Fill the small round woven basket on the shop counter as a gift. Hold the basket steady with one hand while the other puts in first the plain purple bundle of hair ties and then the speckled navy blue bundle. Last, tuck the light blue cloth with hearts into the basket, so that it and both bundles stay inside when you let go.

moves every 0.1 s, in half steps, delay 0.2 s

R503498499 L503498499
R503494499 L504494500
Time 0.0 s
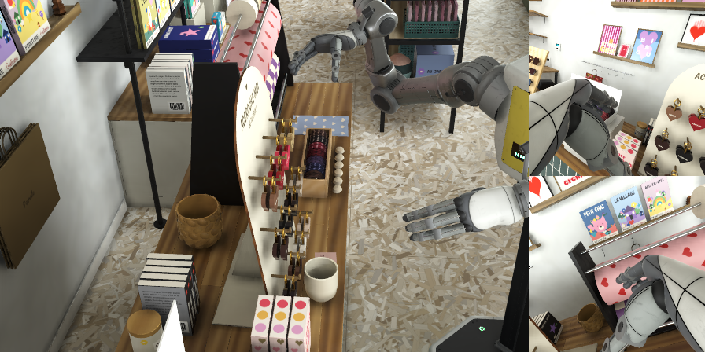C534 R519694654458554427412496548104t509490633i525612635m507613635r489613631e582745716 L564691493436559548573527563104t509510633i525388635m507387635r489387631e659745468

R504484500e498486499 L504486500e500488500
R504470500e501474498 L504472500e501474503
R504458500e501460498 L503458499e501460503
R506448499e497450501 L504448500e498452499
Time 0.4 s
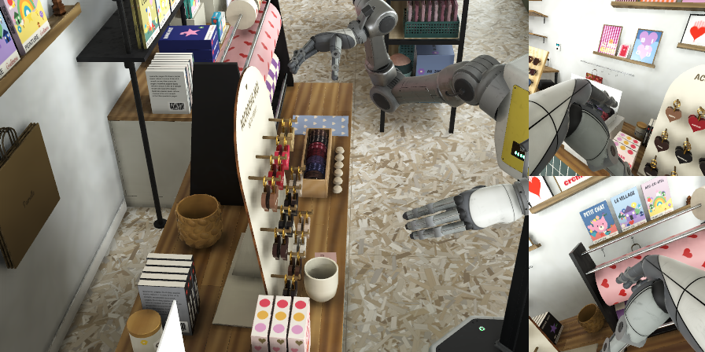C534 R519692655458554427412497548104t509490633i525612635m507613635r489613631e582744716 L564689493436559548573527563104t509510633i525388635m507387635r489387631e659743468

R506438499e491440504 L506440499e493444496
R503446499e494448501 L504446498e497450498
R503452499e497454501 L503452499e497454501
R503454499e500456500 L503456499e499458502
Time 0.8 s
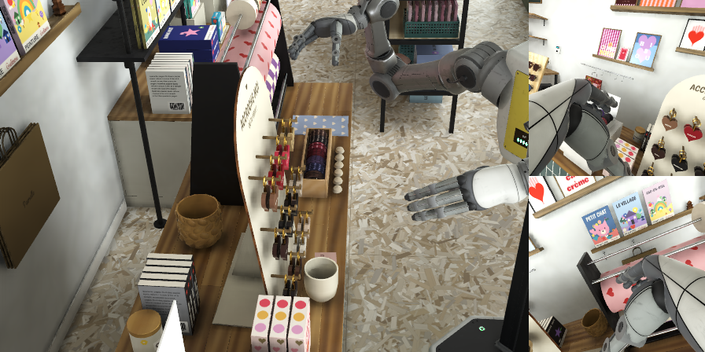C534 R519681654458554427412496548104t509490633i525612635m507613635r489613631e581734716 L564678493436559548573527563104t509510633i525388635m507387635r489387631e658734468

R504452500e500456500 L504454500e499456502
R504452500e498454499 L504452500e500454500
R504454500e498456499 L504454500e500456500
R503456499e500458500 L503456499e499458502
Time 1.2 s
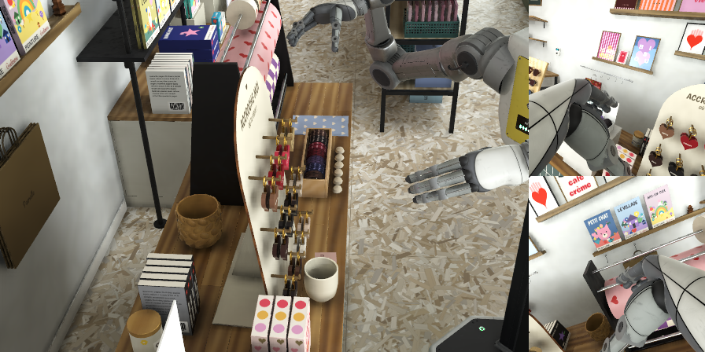C534 R519671655458554427412497548104t509490633i525612635m507613635r489613631e581722716 L564667493436559548573527563104t509510633i525388635m507387635r489387631e658722468

R503456499e500458500 L503456499e499458502
R504454498e498456499 L503454499e499458502
R506454499e498458499 L506456499e502458501
R504462500e504464498 L506464499e503464502
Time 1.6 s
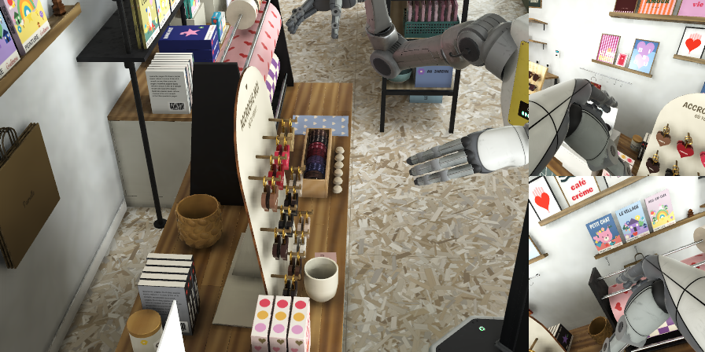C534 R519663655458554427412497548104t509490633i525612635m507613635r489613631e581715716 L564659493436559548573527563104t509510633i525388635m507387635r489387631e658715468

R504472500e507476497 L506474499e504474505
L504488500e502488504
hold
hold
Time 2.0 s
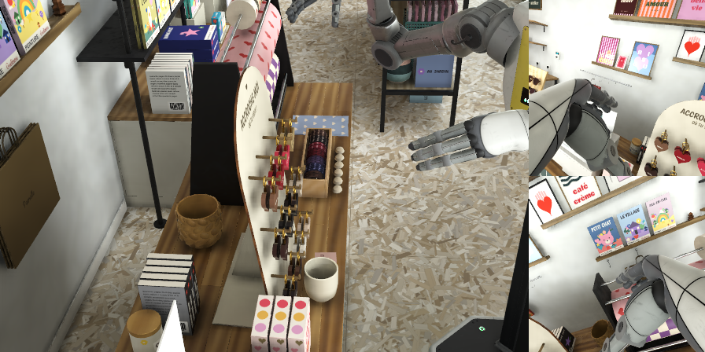C534 R519657655458554427412496548104t509490633i525612635m507613635r489613631e582707715 L564653493436559548573528563104t509510633i525388635m507387635r489387631e659707468

hold
hold
hold
Ri499500500m500493500r500499500
Ri496500500m499472494r499479500
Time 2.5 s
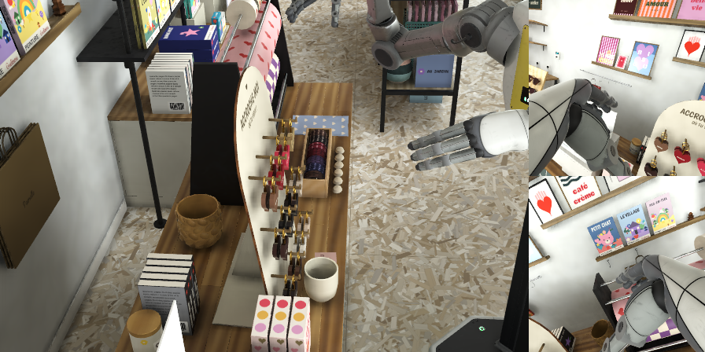C534 R519657654458554427412497548104t509490633i525612635m507613635r489613631e582707716 L564653493436559548573527563104t509510633i525388635m507387635r489387631e659707468

Ri493500500m499446474r499445485
Ri493500499m500446451r500438458 L503498499
Rm501469458r501458444
Ri498502499m501491478r502486459
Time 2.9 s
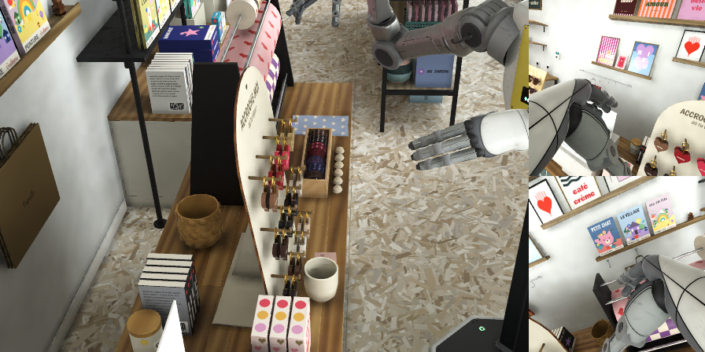C534 R519657655458554427412496548083t509490633i519611635m506566618r487570624e582707716 L564653493436559548573527563104t509510633i525388635m507387635r489387631e659707468

Rm501498492
Rm500499494r501500495
Rr500500498
Rm500500498 Li499500500m500507500r500502500
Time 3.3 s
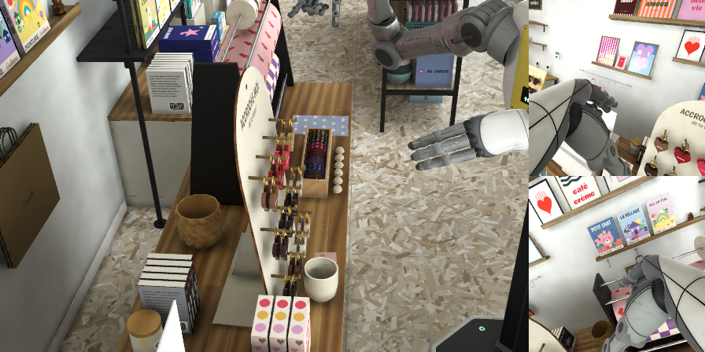C534 R519657655458554427412496548072t509490633i516609635m507548585r489543573e582707716 L564653493436559548573527563104t509510633i525388635m507387635r489387631e659707468

Li496500500m499528494r499521500
Li493500500m499553474r499555485
Li493500500m500554451r500562458
Lm501532459r501542445
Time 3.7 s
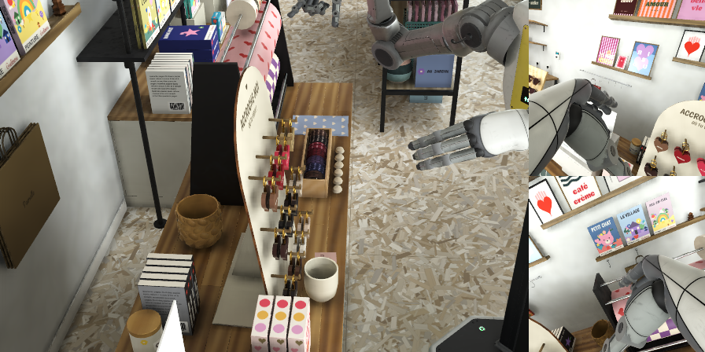C534 R519657654458554427412496548072t509490633i516609635m507547580r489543571e582707716 L564653493436559548573527563100t509510633i523387635m506399634r488394632e659707468

Lm501510478r502514459
Lm501502492
Lm500500494r501500494
hold
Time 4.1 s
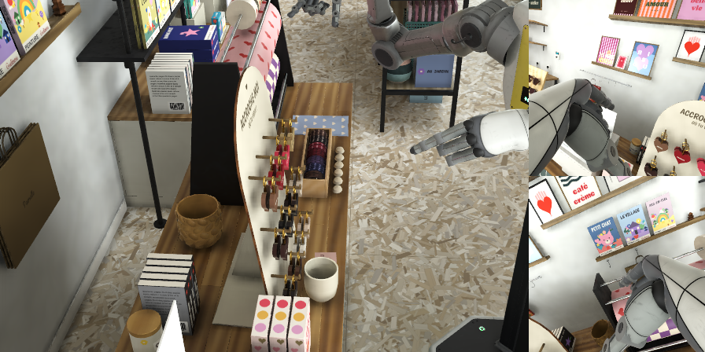C534 R519657655458554427412496548072t509490633i516609635m507547580r489543571e582707716 L564653493436559548573527563073t509510633i517388634m506453586r489457577e659707468

Lm500500498
hold
hold
R503498495497498501500
R506500483493494500500e503502499
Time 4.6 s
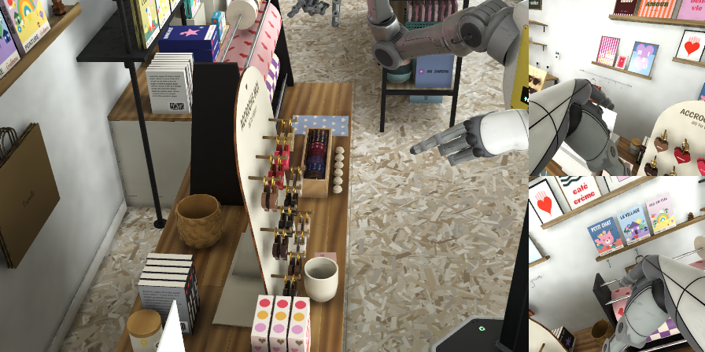C534 R519657654458554427412496548072t509490633i516609635m507547580r489543571e582707716 L564653493436559548573527563073t509510633i517388634m507453580r490457571e659707468

R509500463485488498500e504502500
R515502443477482495500e506504502
R522502429466476490500e510510499
R530500415455470485500e514514500
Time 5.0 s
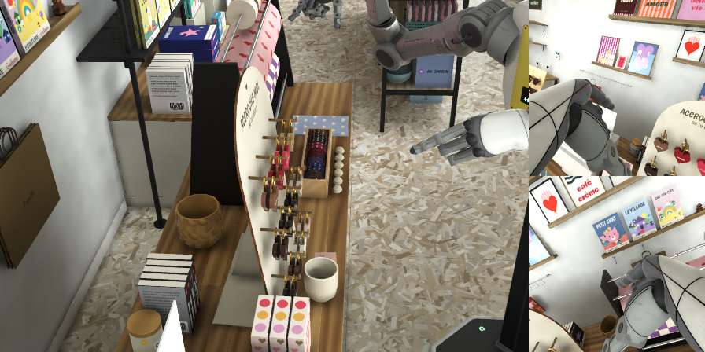C534 R520657649463549421410501543072t509490633i516609635m507547580r489543571e583708716 L564653493436559548573527563073t509510633i517388634m507453580r490457571e659707468

R538494406441466477500e518518497
R546488406430464468500e521522497
R550482413420464454500e525524497
R549472430410466440500e528526497
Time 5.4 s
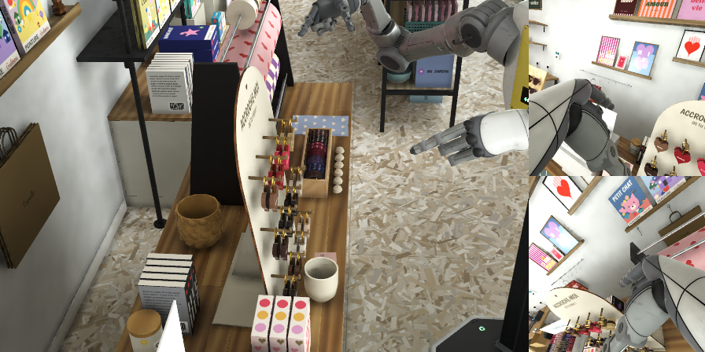C534 R527656630486521403405524519072t509490633i516609635m507547580r489543571e585710716 L564653493436559548573527563073t509510633i517388634m507453580r490457571e659707468

R538464448401468425500e533528497
R514464474397472413500e535530496
R485474498392476401500e538530496
R453496522391482388500e540532492
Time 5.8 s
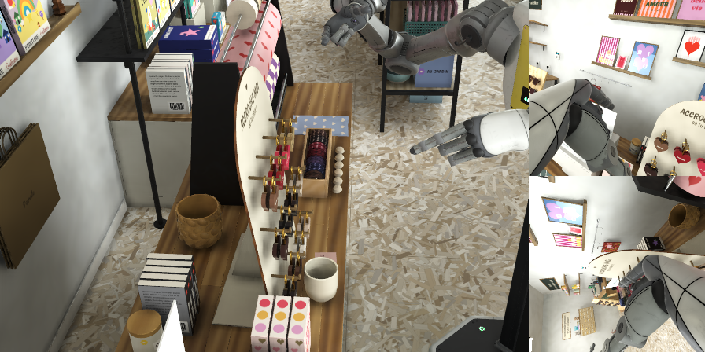C534 R536647617504459409426561470072t509490633i516609635m507547580r489543571e591714716 L564653493436559548573527563073t509510633i517388634m507453580r490457571e659707468

R423530539392490379500e542530494
R402574549396498372500e545528493
R396620552401504368500e544526495
R406664551407512370500e544520497
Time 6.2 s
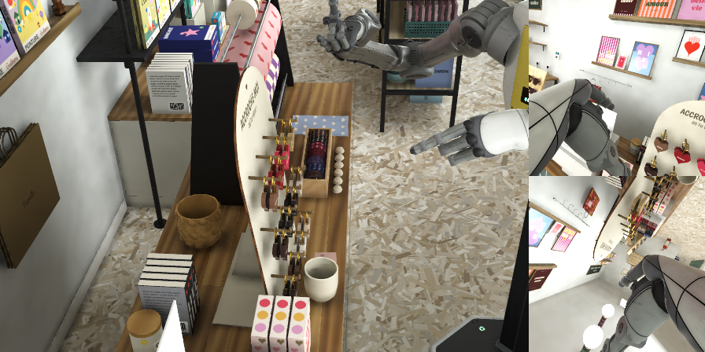C534 R518650625448422465489547412072t509490633i516609635m507547580r489543571e601721715 L564653493436559548573527563073t509510633i517388634m507453580r490457571e659707468

R426700545417518374500e543516499
R455724538428524378500e541510502
R488730530440528386500e537506502
R519722522451530395500e531504503
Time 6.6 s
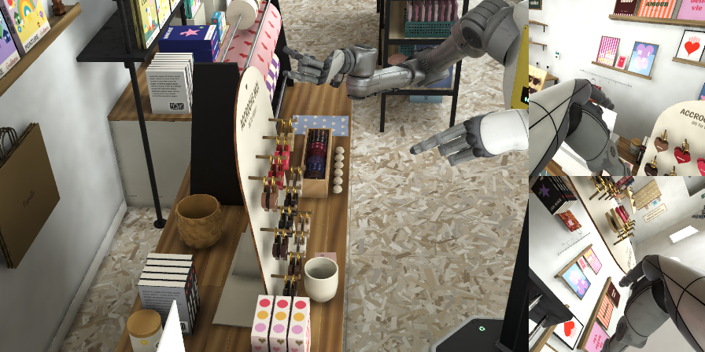C534 R501685635403476502499497400072t509490633i516609635m507547580r489543571e609724714 L564653493436559548573527563073t509510633i517388634m507453580r490457571e659707468

R543704515460530406500e527502503
R556672509470526420500e519500503
R558636506479522437500e514498504
R552598504486518451500
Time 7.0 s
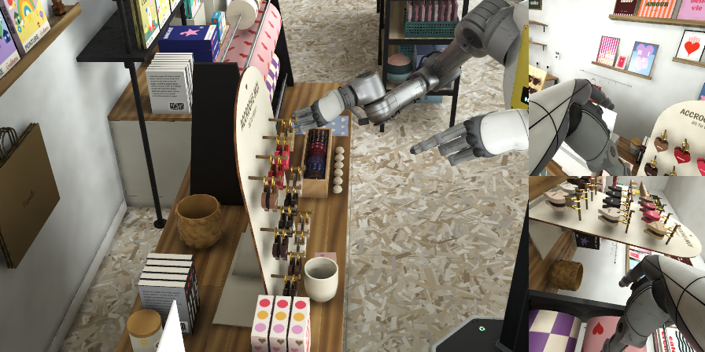C534 R507736640417553518464475410072t509490633i516609635m507547580r489543571e618727713 L564653493436559548573527563073t509510633i517388634m507453580r490457571e659707468

R538562503492512469500
R521528501496506483500
hold
R503498499
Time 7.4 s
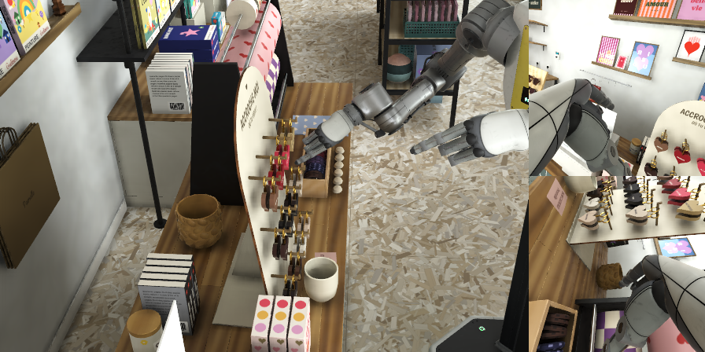C534 R515752641433572521451478416072t509490633i516609635m507547580r489543571e621727714 L564653493436559548573527563073t509510633i517388634m507453580r490457571e659707468

hold
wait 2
R503496499
R504494500
hold
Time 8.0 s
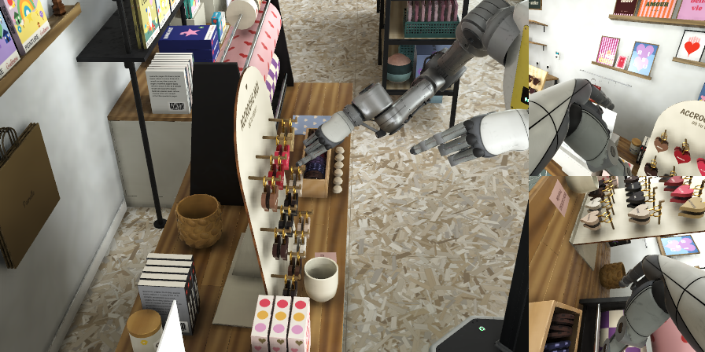C534 R515752641435573521450479416072t509490633i516609635m507547580r489543571e620727714 L564653493436559548573527563073t509510633i517388634m507453580r490457571e659707468

hold
R503498499
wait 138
R501498498t500502501i500501500
R491498485501502503500t501506501i500497501
R477498469503504507500t501509500i500494500
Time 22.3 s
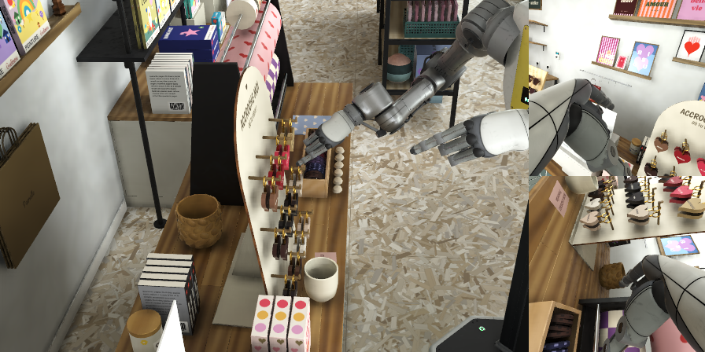C534 R515752641435573521450479416072t509490633i516609635m507547580r489543571e620727714 L564653493436559548573527563073t509510633i517388634m507453580r490457571e659707468

R463498453505508510500t502510500i500491500
R455498443505510510500t501506499i500490499
R452498441505508510500t501505500i500491500
R450498445505506510500t501507500i500490500
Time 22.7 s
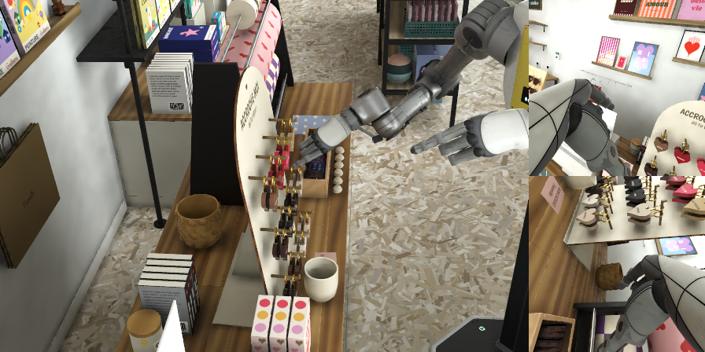C534 R509752634432569525448479417057t510501634i516601636m507547580r489543571e613736703 L564653493436559548573527563073t509510633i517388634m507453580r490457571e659707468

R446498454504506509500t502510500i500490500
R445498463503506507500t502510500i500489500
R442498472t502510500i500489500
R440500479t502510500i500489500
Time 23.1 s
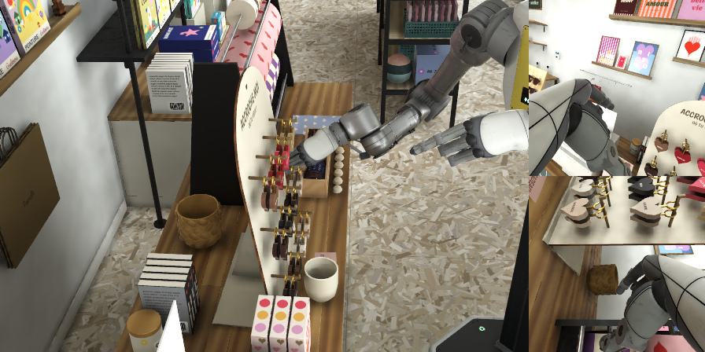C534 R498752624429564531445478420041t512510634i516588635m507547580r489543571e602743690 L564653492436559548573527563073t509510633i517388634m507453580r490457571e659707468

R438500482t502508500i500495500
R435498483499498502500t501507500i500495500
R434498481499496502500i500499500e440484479
R433498479i501493499m500500499r500500499
